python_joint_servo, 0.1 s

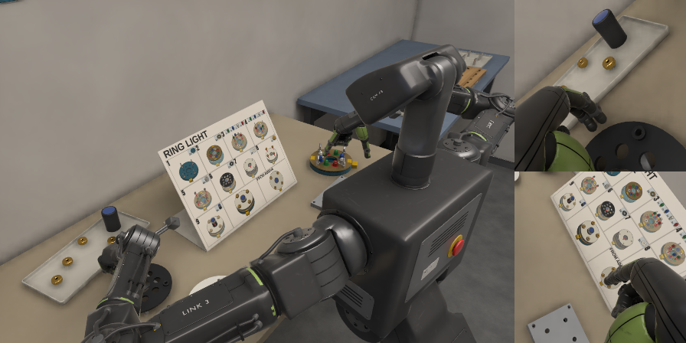R joints 89 85 -66 137 102 -68 10, 328 -229 1040, 0 2 -100, 71 71 1, 72, tips 15 -12 123, 15 105 124, 7 44 75, -10 40 66, -21 39 60. L joints 55 78 -68 114 42 -55 61, 485 386 872, 10 2 -99, -98 -19 -10, 54, tips 15 -14 124, 24 -84 125, 6 -82 125, -10 -40 65, -21 -40 59. Torso joints 386. Base. Camera -249 557 1614, 65 -52 -55, -64 -77 -2
right.servo_j([1.550, 1.488, -1.152, 2.394, 1.774, -1.189, 0.171])
right.gripper.move(0.072)
right.move_thumb(0.015, -0.012, 0.123)
right.move_index(0.015, 0.105, 0.124)
right.move_middle(0.007, 0.044, 0.075)
right.move_ring(-0.010, 0.040, 0.066)
right.move_little(-0.021, 0.039, 0.060)
left.servo_j([0.958, 1.370, -1.185, 1.986, 0.734, -0.953, 1.057])
left.gripper.move(0.054)
left.move_thumb(0.015, -0.014, 0.124)
left.move_index(0.024, -0.084, 0.125)
left.move_middle(0.006, -0.082, 0.125)
left.move_ring(-0.010, -0.040, 0.065)
left.move_little(-0.021, -0.040, 0.059)
torso.move(0.386)
base.move(0.000, 0.000, 0.000)

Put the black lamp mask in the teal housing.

right.servo_j([1.551, 1.487, -1.152, 2.394, 1.775, -1.191, 0.171])
right.move_thumb(0.016, -0.012, 0.123)
right.move_index(0.015, 0.106, 0.124)
right.move_ring(-0.010, 0.040, 0.067)
right.move_little(-0.021, 0.039, 0.059)
left.servo_j([0.976, 1.368, -1.227, 1.979, 0.714, -0.934, 1.077])
left.gripper.move(0.058)
left.move_thumb(0.015, -0.010, 0.124)
left.move_ring(-0.010, -0.040, 0.066)
left.move_little(-0.021, -0.039, 0.059)
